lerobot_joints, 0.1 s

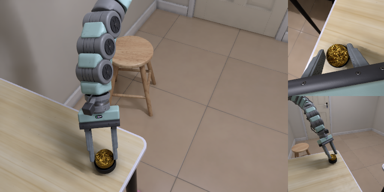R joints -10 -5 -28 23 -38 -16 147, 475 315 61, 46 29 -84, 54 -84 0, 56. Torso joints 528. Camera 780 591 779, -59 -29 -75, -44 90 0
{"j1.pos": -10.0, "j2.pos": -4.5, "j3.pos": -28.1, "j4.pos": 23.3, "j5.pos": -37.9, "j6.pos": -16.4, "j7.pos": 146.7, "grip.pos": 51, "t1.pos": 528.2}

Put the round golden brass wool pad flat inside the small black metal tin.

{"j1.pos": -9.5, "j2.pos": -4.5, "j3.pos": -27.8, "j4.pos": 23.1, "j5.pos": -37.5, "j6.pos": -16.3, "j7.pos": 146.7, "grip.pos": 45, "t1.pos": 528.2}
